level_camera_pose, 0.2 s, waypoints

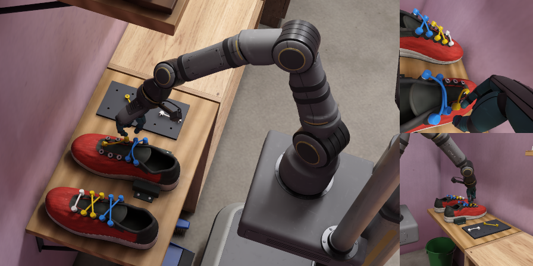R -18 1408 900, 6 100 2, -95 7 -30, 7, tips 12 26 104, 13 54 105, 5 37 62. Base. Camera 1515, 9 84 54, 99 -11 0
R496852475506600502405507470007t500500500i500500500m500500500 B500500500

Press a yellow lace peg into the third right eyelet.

R496854475506600502405507469007
